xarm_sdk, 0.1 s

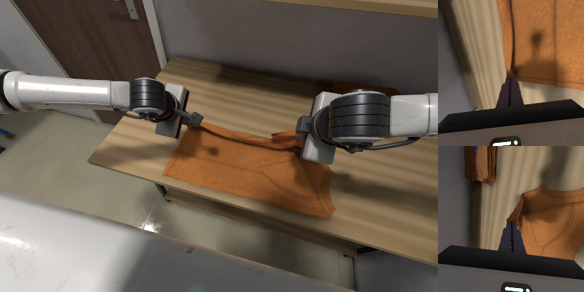R 501 -120 899, 58 -2 -82, -82 2 -58, 3. L 526 215 836, 56 -2 -83, -83 3 -56, 2. Base. Head 14 54. Camera 140 18 1290, 56 14 -81, 25 -97 0
right.set_servo_cartesian([500.9, -120.1, 898.7, -144.9, -0.1, -91.7])
right.set_gripper_position(20)
left.set_servo_cartesian([526.3, 215.4, 835.7, -146.2, -0.1, -92.0])
left.set_gripper_position(15)
base.move(0.0, 0.0, 0.0)
head.move(14.3, 54.5)

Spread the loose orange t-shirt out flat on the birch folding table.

right.set_servo_cartesian([472.9, -119.2, 884.0, -143.3, -0.1, -91.8])
right.set_gripper_position(0)
left.set_servo_cartesian([515.1, 215.7, 830.2, -144.9, 0.1, -92.1])
left.set_gripper_position(0)
head.move(14.2, 54.4)
